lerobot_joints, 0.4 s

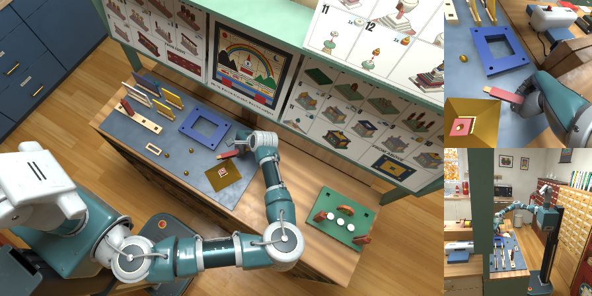R joints 87 54 -102 94 105 -51 -4, 524 -148 31, -34 7 -94, 71 67 -21, 7, tips 15 31 124, 16 61 125, 6 44 68, -9 40 59, -21 40 54. Torso joints 689. Base. Camera 183 -367 1027, 30 26 -92, 57 -82 -5
{"j1.pos": 87.0, "j2.pos": 53.7, "j3.pos": -102.2, "j4.pos": 94.3, "j5.pos": 104.9, "j6.pos": -51.4, "j7.pos": -3.6, "grip.pos": 7, "thumb_x.pos": 15.3, "thumb_y.pos": 30.8, "thumb_z.pos": 124.2, "index_x.pos": 16.2, "index_y.pos": 60.6, "index_z.pos": 125.4, "middle_x.pos": 6.2, "middle_y.pos": 44.1, "middle_z.pos": 67.5, "ring_x.pos": -9.4, "ring_y.pos": 40.2, "ring_z.pos": 59.3, "little_x.pos": -21.0, "little_y.pos": 39.8, "little_z.pos": 53.8, "t1.pos": 689.4, "forward.pos": 0.0, "left.pos": 0.0, "turn_left.pos": 0.0}

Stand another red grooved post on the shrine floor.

{"j1.pos": 91.1, "j2.pos": 55.2, "j3.pos": -102.0, "j4.pos": 96.1, "j5.pos": 105.8, "j6.pos": -54.5, "j7.pos": -3.2, "grip.pos": 0, "thumb_x.pos": 16.1, "thumb_y.pos": 41.0, "thumb_z.pos": 121.5, "index_x.pos": 17.6, "index_y.pos": 50.3, "index_z.pos": 122.3, "middle_x.pos": 6.3, "middle_y.pos": 44.1, "middle_z.pos": 63.9, "ring_x.pos": -10.4, "ring_y.pos": 41.4, "ring_z.pos": 56.7, "little_x.pos": -21.1, "little_y.pos": 41.0, "little_z.pos": 51.4, "t1.pos": 689.3, "forward.pos": 0.0, "left.pos": 0.0, "turn_left.pos": 0.0}
